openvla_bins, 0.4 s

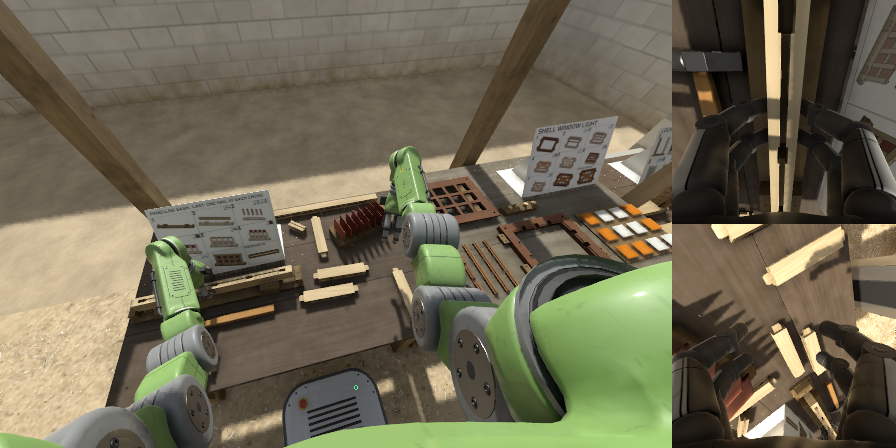R 189 31 841, -8 87 49, -18 47 -87, 71, tips 19 -44 147, 18 43 146, -18 44 147, -18 -44 147. L -460 230 849, 1 60 80, -24 -78 59, 21, tips 18 18 146, 18 -19 146, -18 -19 146, -18 18 146. Base. Head -14 53. Camera 1625, 0 -60 -80

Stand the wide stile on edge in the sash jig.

128 128 128 128 128 128 145 128 128 128 128 128 128 128 128 128 128 128 128 129 138 141 128 128 128 12 128 128 128 128 128 128 128 128 128 128 128 128 128 128 128 128 128
